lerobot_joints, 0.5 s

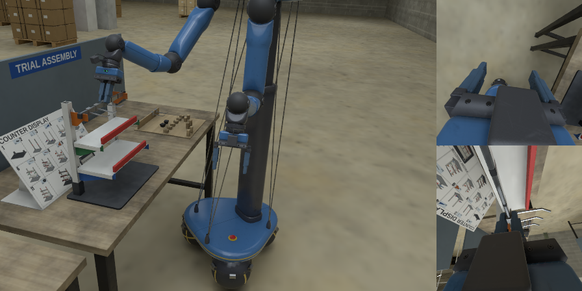R joints -20 38 80 11 -91 159, 673 46 1103, 34 33 -88, -69 72 0, 12. L joints 45 0 112 0 -92 6, 379 513 963, 24 25 -94, 77 -64 3, 94. Torso joints 787. Base. Camera 963 1387 1537, -47 -77 -42, -86 50 4
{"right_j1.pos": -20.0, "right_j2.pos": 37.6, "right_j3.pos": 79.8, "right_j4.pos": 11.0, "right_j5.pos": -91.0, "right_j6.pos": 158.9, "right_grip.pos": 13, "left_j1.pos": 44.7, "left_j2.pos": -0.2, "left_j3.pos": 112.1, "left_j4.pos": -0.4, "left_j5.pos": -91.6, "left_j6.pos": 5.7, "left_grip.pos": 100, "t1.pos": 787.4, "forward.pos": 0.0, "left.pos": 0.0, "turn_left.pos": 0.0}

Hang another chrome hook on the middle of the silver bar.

{"right_j1.pos": -20.1, "right_j2.pos": 37.5, "right_j3.pos": 79.9, "right_j4.pos": 11.0, "right_j5.pos": -91.0, "right_j6.pos": 158.9, "right_grip.pos": 34, "left_j1.pos": 44.7, "left_j2.pos": -0.2, "left_j3.pos": 112.0, "left_j4.pos": -0.4, "left_j5.pos": -91.6, "left_j6.pos": 5.7, "left_grip.pos": 100, "t1.pos": 787.4, "forward.pos": -0.1, "left.pos": 0.1, "turn_left.pos": 0.0}
